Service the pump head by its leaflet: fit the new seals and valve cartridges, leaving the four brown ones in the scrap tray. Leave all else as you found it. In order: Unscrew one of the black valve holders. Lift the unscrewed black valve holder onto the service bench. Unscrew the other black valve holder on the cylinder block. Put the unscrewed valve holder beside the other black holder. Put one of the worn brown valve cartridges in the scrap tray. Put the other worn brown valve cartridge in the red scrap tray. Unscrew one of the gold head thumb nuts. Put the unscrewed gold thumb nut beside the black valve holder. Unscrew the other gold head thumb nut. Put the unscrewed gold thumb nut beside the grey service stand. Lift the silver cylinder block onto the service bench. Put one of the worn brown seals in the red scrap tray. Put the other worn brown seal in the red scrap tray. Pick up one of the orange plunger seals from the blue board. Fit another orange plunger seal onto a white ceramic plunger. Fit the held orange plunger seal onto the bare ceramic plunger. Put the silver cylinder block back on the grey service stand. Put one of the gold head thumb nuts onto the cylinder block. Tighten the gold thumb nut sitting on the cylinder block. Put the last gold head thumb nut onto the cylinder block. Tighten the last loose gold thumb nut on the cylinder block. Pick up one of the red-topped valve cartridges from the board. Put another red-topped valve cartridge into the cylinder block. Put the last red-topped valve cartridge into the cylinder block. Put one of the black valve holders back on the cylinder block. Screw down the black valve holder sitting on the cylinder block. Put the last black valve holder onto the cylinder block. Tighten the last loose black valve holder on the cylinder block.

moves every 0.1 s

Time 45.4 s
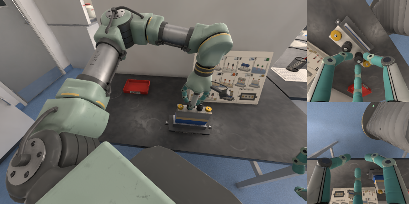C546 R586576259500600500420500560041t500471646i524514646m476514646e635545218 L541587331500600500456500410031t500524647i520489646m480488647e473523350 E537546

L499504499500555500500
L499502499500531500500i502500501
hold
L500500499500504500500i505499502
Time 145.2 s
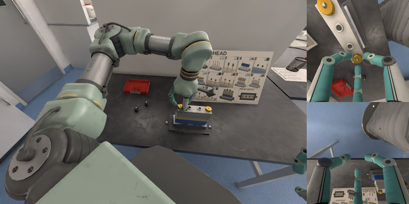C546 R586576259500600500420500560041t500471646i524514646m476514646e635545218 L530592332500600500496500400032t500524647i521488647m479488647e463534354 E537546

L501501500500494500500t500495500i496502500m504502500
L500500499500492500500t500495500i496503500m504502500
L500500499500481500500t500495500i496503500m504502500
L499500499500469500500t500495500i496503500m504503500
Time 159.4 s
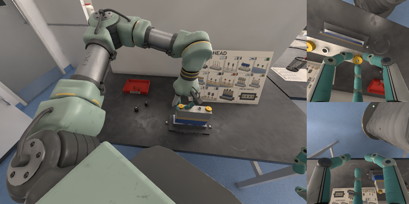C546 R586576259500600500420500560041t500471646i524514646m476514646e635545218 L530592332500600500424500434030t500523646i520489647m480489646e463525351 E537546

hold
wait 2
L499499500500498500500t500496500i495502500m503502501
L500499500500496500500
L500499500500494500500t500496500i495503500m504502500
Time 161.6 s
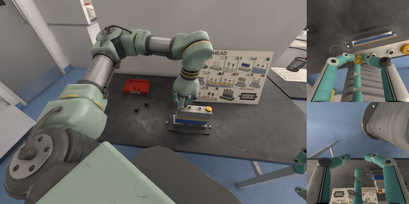C546 R586576259500600500420500560041t500471646i524514646m476514646e635545218 L530592332500600500597500526018t500518646i514492646m486490646e464537354 E537546

L500498499500421500500e504519503
L500498499501421500500
L500498499501421500500m509510494
L501498499501421500500
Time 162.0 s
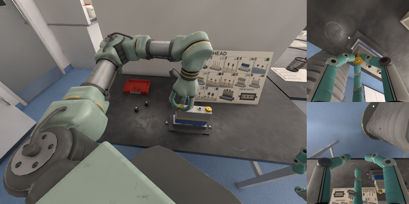C546 R586576259500600500420500560041t500471646i524514646m476514646e635545218 L530592332499600500542500591018t500518646i514491646m486490646e465543355 E537546

L500498500500421500500
L500498500500421499500
L500498500500421500500
L500498500500421500500
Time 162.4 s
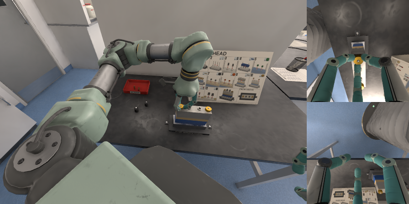C546 R586576259500600500420500560041t500471646i524514646m476514646e635545218 L530592332500600500457500590018t500518646i514491646m486490646e466548356 E537546

L500498500500421500500
L500498500501421500500
L499498500501425500500e508521499
L499498500500445500500
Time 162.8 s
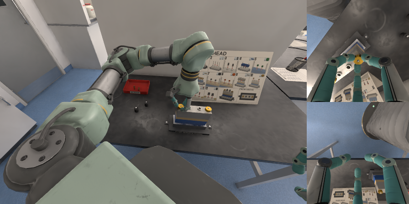C546 R586576259500600500420500560041t500471646i524514646m476514646e635545218 L530592332500600499406500535018t500518646i514491646m486490646e468554356 E537546

L499498500500468500500
hold
hold
hold
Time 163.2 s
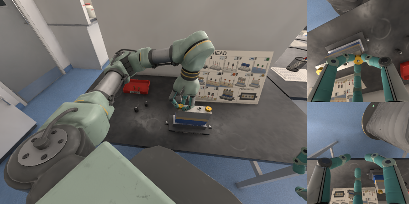C546 R586576259500600500420500560041t500471646i524514646m476514646e635545218 L531592332500600499400500498018t500518646i514491646m486490646e469557355 E537546

hold
L498498500500503500500t500495498i495503497m504505498
L498498500500506500500t500499500i499500500m501500500
L499496500500516500500t500502500i501499500m499499500
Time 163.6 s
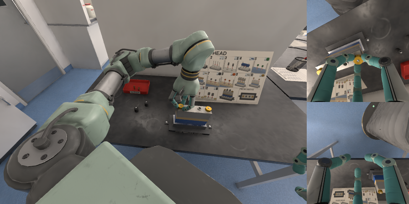C546 R586576259500600500420500560041t500471646i524514646m476514646e635545218 L530592332500600499400500501020t500519647i515490647m485490647e469556355 E537546

L499494500500529500500t500503500i502499500m498499500
L499492499500547500500t500504499i503499499m497499499
L499492499500563500500t500503500
L499494499500573500500t500501500i503499500m497499500
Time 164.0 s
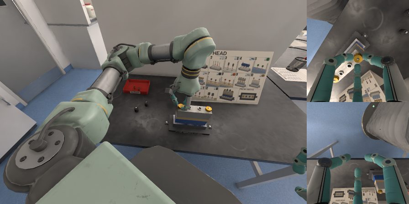C546 R586576259500600500420500560041t500471646i524514646m476514646e635545218 L531590332499600500414500551027t500523646i517489646m482489646e468552355 E537546

L499497499500578500500
L499498499500579500500
L499499499500580499500t500501500m499500500
L499498499500580499500i501500500m499500500
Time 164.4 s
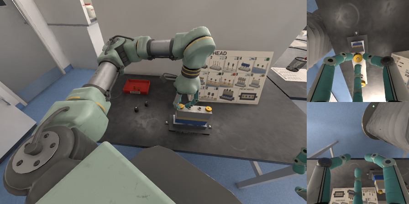C546 R586576259500600500420500560041t500471646i524514646m476514646e635545218 L531589332500600500484500599029t500523646i519488646m481488646e466544355 E537546

L499498499500580500500
L499498499500580500500
L499499500500580500500
L499499500500579500500
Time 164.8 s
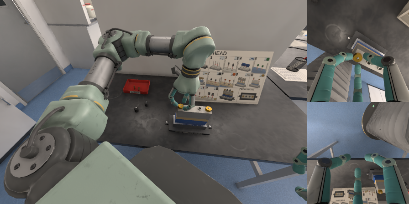C546 R586576259500600500420500560041t500471646i524514646m476514646e635545218 L531589332500600500558500581030t500523646i520488646m480488646e465538354 E537546

L499499500500579500500e499489498
L499499499500580500500
L499499499500580500500
L499499499500580500500
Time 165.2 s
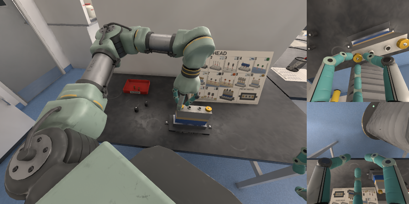C546 R586576259500600500420500560041t500471646i524514646m476514646e635545218 L531589332500600501600500495030t500523646i520488646m480488646e464534354 E537546

L499499499500580500500
L499499499500580500500
L499498499500580500500
L499498499500580500500
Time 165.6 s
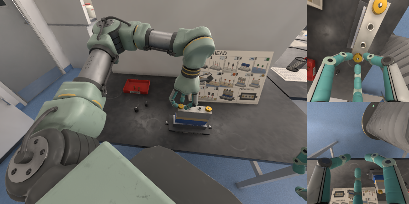C546 R586576259500600500420500560041t500471646i524514646m476514646e635545218 L530589332500600501559500419030t500523646i520488646m480488646e464530353 E537546

L499499499500580500500
L499500500499580500500
L499502500499580500500
L500504500500580500500
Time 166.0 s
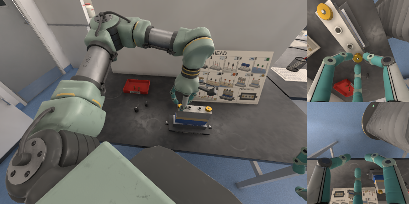C546 R586576259500600500420500560041t500471646i524514646m476514646e635545218 L530590332500600500475500403030t500523646i520488646m480488646e463526352 E537546

L500505499500576500500
L500505499500555500500
L499502499500531500500
L499500499
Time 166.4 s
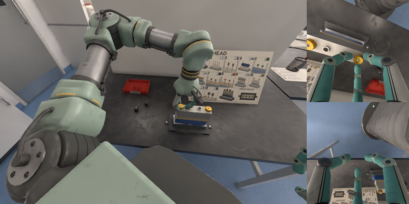C546 R586576259500600500420500560041t500471646i524514646m476514646e635545218 L531591332500600500426500433030t500523646i520488646m480488646e464525351 E537546

hold
hold
hold
L499499499500498500500t500496500i496502500m504502500
L499499499500496500500
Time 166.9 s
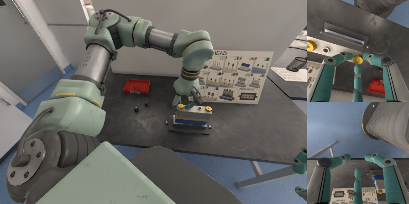C546 R586576259500600500420500560041t500471646i524514646m476514646e635545218 L531591332500600500425500434027t500522646i518489646m482489646e463525351 E537546

L499500499500495500500t500496500i496502500m504503500
L499500499500492500500t500496500i496503500m504503500
L499500499500481500500t500496500i496503500m504503500
L499499499500467500500t500499499i499501499m501501499
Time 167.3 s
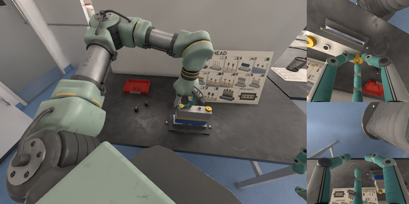C546 R586576259500600500420500560041t500471646i524514646m476514646e635545218 L531592332500600500435500424021t500518647i516491647m484490647e464525351 E537546

L499499499500450500500t500497498i494503497m505504497
L499500499500436500500t500493496i490505494m509507494
L499499499500427500500t500492496i489505494m511508494
L499499499500423500500
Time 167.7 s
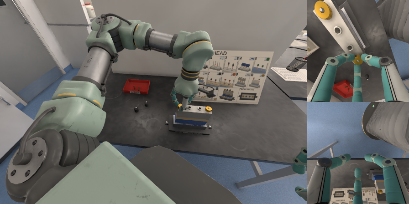C546 R586576259500600500420500560041t500471646i524514646m476514646e635545218 L531592332500600500498500400019t500518646i515492646m485490646e464528352 E537546

L499498499500421500500t500493497
L499498499501421500500m509508495
L499498499501421500500m509509495
L499498499501421500500
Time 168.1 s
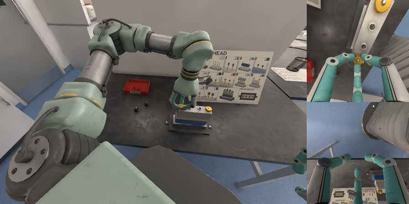C546 R586576259500600500420500560041t500471646i524514646m476514646e635545218 L530592332500600500575500434019t500518646i515492646m485490646e464531353 E537546

L500498499500421500500
L500498499500421500500
L500498499500421499500e504518503
L500499499501421500500
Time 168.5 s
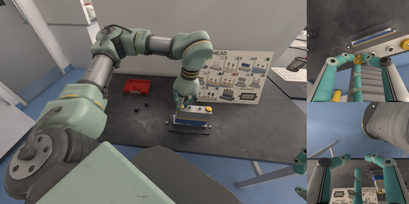C546 R586576259500600500420500560041t500471646i524514646m476514646e635545218 L530592332500600500600500505019t500518646i515491646m485490646e464535354 E537546

L500499499501421500500
L501499499500421500500
L501499499500421500500
L501498499500421500500
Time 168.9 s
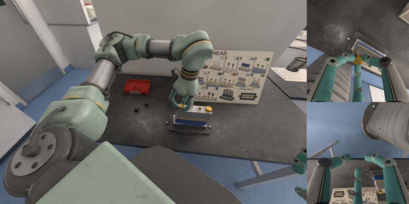C546 R586576259500600500420500560041t500471646i524514646m476514646e635545218 L531592332499600500551500586019t500518646i515491646m485490646e465541355 E537546

L500498499500421500500
L500498500501421500500
L500498500501421500500
L500498500501421500500i490504495m508510494e507521501
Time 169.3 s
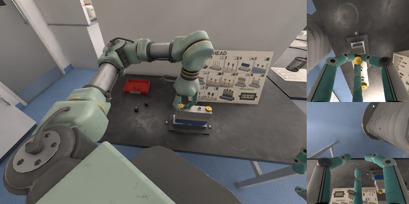C546 R586576259500600500420500560041t500471646i524514646m476514646e635545218 L530592332499600500466500594019t500518646i515491646m486490646e466546355 E537546

L500498500500421500500
L500499500500421500500
L500499500500421500500
L499499500500425500500
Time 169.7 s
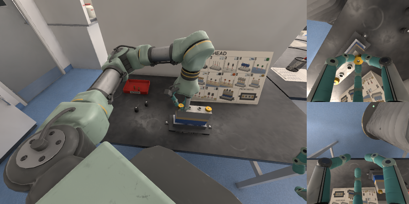C546 R586576259500600500420500560041t500471646i524514646m476514646e635545218 L531592332500600499410500544019t500518646i514491645m485492646e468553356 E537546

L499499500500445500500i492505496m510507495
hold
hold
hold
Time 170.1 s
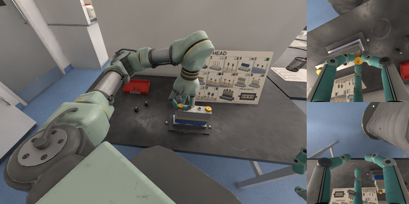C546 R586576259500600500420500560041t500471646i524514646m476514646e635545218 L531592332500600499400500498019t500518646i514491645m485492646e469556355 E537546

hold
hold
L499499499500502500500t500496499i496503499m505504498
L499498499500504500500t500501500i499500500m501500500
L499496499500508500500t500502500i501499500m499499500
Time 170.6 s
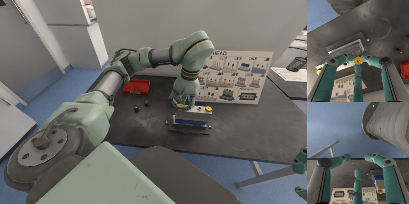C546 R586576259500600500420500560041t500471646i524514646m476514646e635545218 L531592332500600499400500500021t500519646i515491646m484491647e469556355 E537546

L499494499500511500500t500503500i502499500m498499500
L499493500500516500500i502499499m498499499
L499493500500521500500
L499497500500525500500i502499500m498499500
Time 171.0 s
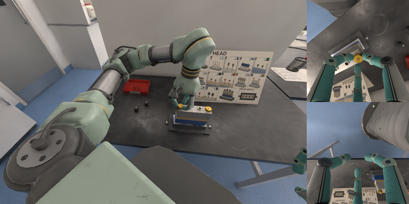C546 R586576259500600500420500560041t500471646i524514646m476514646e635545218 L531590332500600499402500518025t500522646i517490645m482490646e469554355 E537546

L499501499500526500500t500501500i503499501m498499501
L499504499500527499500
L499506499500525500500
L499504500500518500500
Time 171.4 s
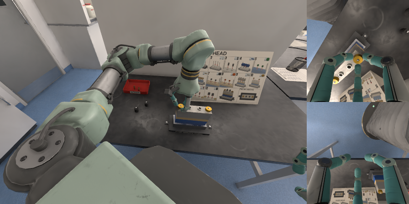C546 R586576259500600500420500560041t500471646i524514646m476514646e635545218 L531591332499600499411500546028t500522646i519489646m481489647e468552355 E537546

L499502499500510500500i501500500
Lt500501500
L499499499
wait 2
L499499499501498500500t500496500i497502500m505503500
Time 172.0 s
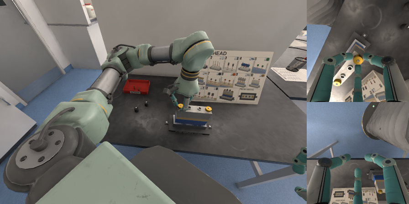C546 R586576259500600500420500560041t500471646i524514646m476514646e635545218 L531592332499600499414500551029t500523646i520489646m481489647e468552356 E537546

L499499499501496500500
L499499499500495500500i497502501
L499499499500493500500t500496500i496502500m505503499
L499499500500486500500t500501500i496502500m501500499
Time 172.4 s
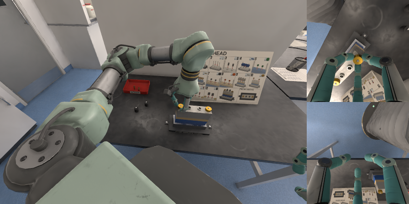C546 R586576259500600500420500560041t500471646i524514646m476514646e635545218 L531592332499600500411500547022t500520646i517490647m485491647e468552355 E537546

L499499500500476500500t500499500i498501499m502501499
L499499500500464500500t500497498i495503497m506503497
L499499499500458499500t500493497i491505495m510506495
L499498499500466500500
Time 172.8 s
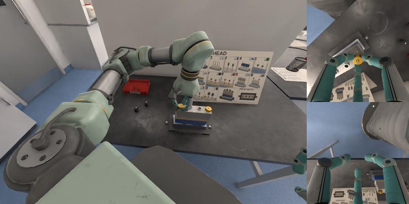C546 R586576259500600500420500560041t500471646i524514646m476514646e635545218 L530592332500600499401500515020t500519646i516491646m485492646e468555355 E537546

L499496499t500493497i490505495m510505495
L499495499500492500500t500495498i492504496m509504496
L499493499
L499491499
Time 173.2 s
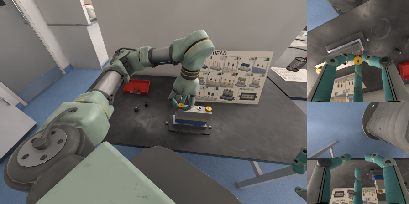C546 R586576259500600500420500560041t500471646i524514646m476514646e635545218 L530591332500600499400500498019t500519646i516491646m486492646e469555355 E537546

L499489499
L499489499
L499489499
L499491499
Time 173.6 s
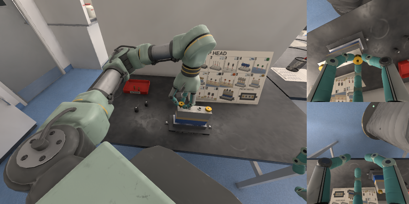C546 R586576259500600500420500560041t500471646i524514646m476514646e635545218 L530588332500600499400500498019t500519646i516491646m486492646e469553355 E537546

hold
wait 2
L500499499
hold
L500495499500504500500i493504497m509503496
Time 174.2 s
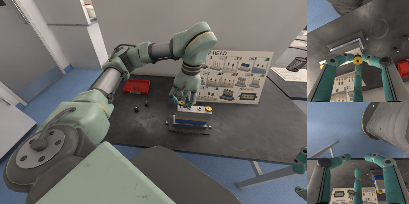C546 R586576259500600500420500560041t500471646i524514646m476514646e635545218 L530587332500600499400500498019t500519646i516491646m486492646e469552355 E537546

L499487499500512500500
L492487502500526500500
L478495507500542500500
L464508513500555500500e458498502
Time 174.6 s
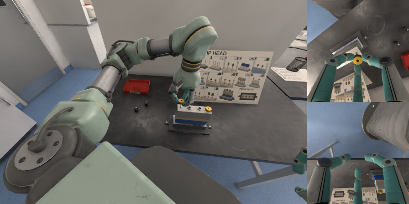C546 R586576259500600500420500560041t500471646i524514646m476514646e635545218 L528584333500600499402500521019t500519646i516491646m486492646e467548356 E537546

L454519517500563500500i491505496m509504496
L450526518500567500500t500494498i490505496m510504496
L449530518500568500500t500493498i489506495m511505495
L450531518500569500500t500493497m512505494
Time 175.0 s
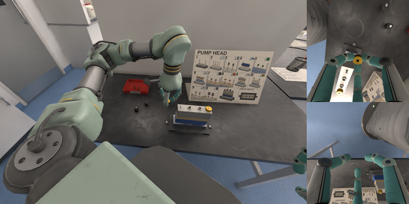C546 R586576259500600500420500560041t500471646i524514646m476514646e635544218 L516590338499600500433500574019t500518646i516491646m486492646e448549355 E537546

L451532518500569500500
L455533517500569500500t500493497i488506494
L461537515500569500500
L471542510500568500500
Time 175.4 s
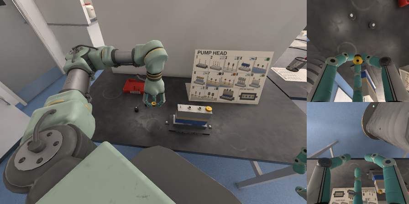C546 R586575259500600500420500560041t500471646i524514646m476514646e635545218 L499603344500600500512500599019t500518646i516491647m487492646e430551351 E537546

L483548506500567500500
L492548502500560500500
L496544500500550500500
L498534499501536500500
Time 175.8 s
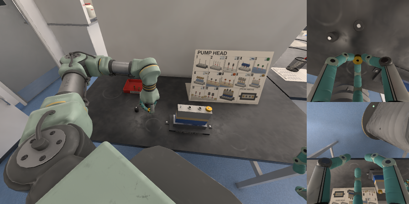C546 R586576259500600500420500560041t500471646i524514646m476514646e635545218 L495618346499600500572501569019t500518646i516491646m487492646e425556349 E537546

L498525499
L499516499
Lt500496498i491503496m508503496
hold
